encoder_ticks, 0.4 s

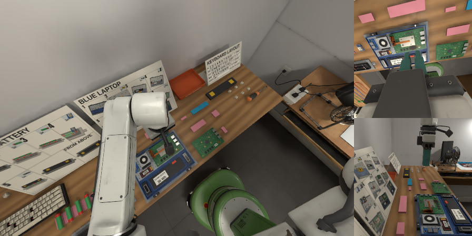R joints -92 65 101 121 -64 -94 -31, 624 139 219, 0 0 -100, 0 -100 0, 13. Torso joints 615. Base. Head -35 68. Camera 489 163 691, 31 -22 -93, -57 -82 0
1006,2792,3192,3429,1324,978,1694,13,615,0,0,2048,1650,2820

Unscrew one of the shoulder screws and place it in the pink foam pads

917,2823,3197,3418,1301,1000,1789,13,615,0,0,2048,1651,2820
